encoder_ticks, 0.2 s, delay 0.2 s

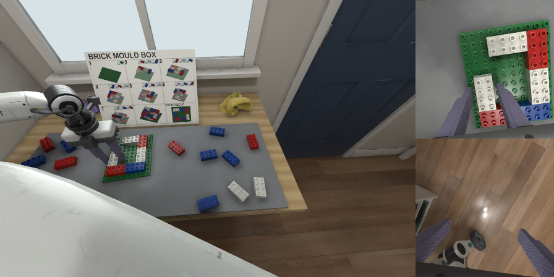R joints 88 108 -90 120 -91 87 -123, 271 -500 120, 0 0 -100, -71 -71 0, 128. L joints 71 97 -93 118 -99 70 54, 299 462 31, 0 0 -100, 53 -85 0, 46. Torso joints 345. Base. Head 22 51. Camera 140 28 529, 58 24 -78, 38 -93 0
3047,3277,1019,3413,1015,3042,648,128,2855,3154,992,3395,925,2841,2668,46,345,0,0,2048,2299,2628

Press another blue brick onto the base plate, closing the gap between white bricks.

3047,3277,1018,3413,1015,3041,648,128,2870,3170,1022,3404,949,2879,2661,46,346,0,0,2048,2298,2628
